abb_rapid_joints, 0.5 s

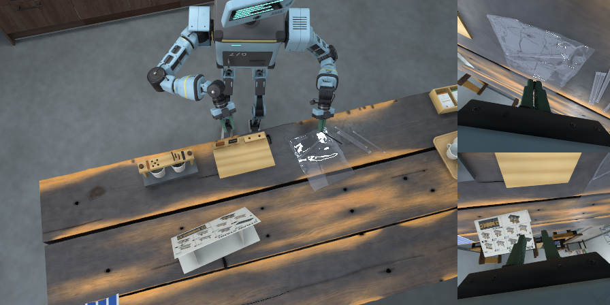R joints 97 39 -73 119 53 -75 53, 536 -93 1083, 63 30 -72, -43 90 -1, 32. L joints 1 39 12 125 35 -66 36, 428 414 872, 66 -2 -75, -27 93 -26, 5. Torso joints 470. Base. Camera 1390 -88 2741, -40 0 -92, -1 100 0
T_ROB_R: MoveAbsJ [97.3,39.4,-73.2,118.5,52.6,-75.2,52.6], vmax, fine, tool0;
T_ROB_R: g_MoveTo 31.7;
T_ROB_L: MoveAbsJ [1.1,39.3,12.4,124.7,34.5,-66.5,35.7], vmax, fine, tool0;
T_ROB_L: g_MoveTo 4.7;
Set_torso [470.2];
Set_base [0.0,0.0,0.0];

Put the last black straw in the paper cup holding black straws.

T_ROB_R: MoveAbsJ [102.2,26.0,-71.8,112.4,63.8,-70.9,39.2], vmax, fine, tool0;
T_ROB_L: MoveAbsJ [-0.7,32.2,4.5,131.2,22.4,-50.4,29.3], vmax, fine, tool0;
T_ROB_L: g_MoveTo 0.0;
